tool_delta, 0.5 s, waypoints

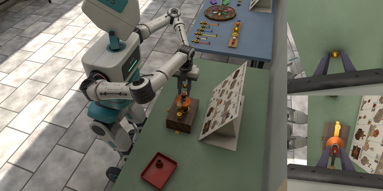R 140 883 884, 0 100 0, 92 0 -38, 34. L 186 1077 1152, 0 100 0, 92 0 -38, 40. Base. Camera 1093, -6 71 71, 100 8 0

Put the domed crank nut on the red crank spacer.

R500500488500500500504 L499501487500500500475 B500500500
